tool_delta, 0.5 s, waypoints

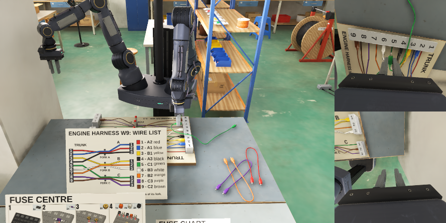R -621 547 1321, 0 100 -1, -100 0 -1, 23. L 58 767 1136, 1 100 0, 8 0 -100, 12. Base. Camera 878, 0 52 85, 100 0 0

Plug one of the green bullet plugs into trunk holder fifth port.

R500500500 L495504559499499507489 B500500500
